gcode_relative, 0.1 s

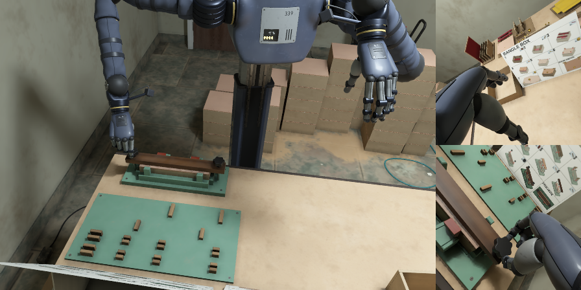R 279 -510 102, 0 0 -100, 100 9 0, 14, tips 7 28 123, 16 69 125, 6 45 69, -10 41 62, -21 40 56. L 576 60 463, 0 0 -100, -100 0 0, 96, tips 15 12 123, 21 -106 124, 4 -106 125, -13 -107 122, -28 -104 102. Base. Camera 1207 -367 902, -75 13 -65, 14 99 3

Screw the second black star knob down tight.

T1 G91 G1 X0.0 Y0.0 Z0.0 A0.0 B0.0 C0.0 S0.0
T1 M100 (thumb) -0.7 -5.8 1.4
T1 M100 (index) -0.3 5.3 1.1
